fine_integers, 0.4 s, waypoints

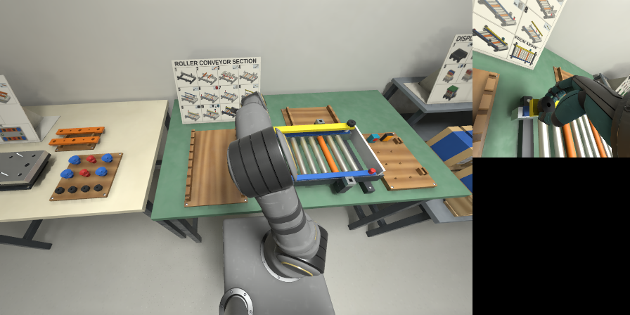R 520 20 939, -1 3 -100, 79 -62 -3, 26, tips 12 20 104, 21 59 105, 5 59 105. Base. Camera 10 154 1466, 57 -4 -82, -7 -100 0
52009,1976,93854,-28001,-13586,-43,2636,1207,2006,10416,2073,5928,10523,519,5876,10478,0,0,0

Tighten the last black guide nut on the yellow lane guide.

52151,2016,93913,-31310,2314,5,1175,1491,3678,9954,1884,5070,10344,493,5037,10215,-3,11,1
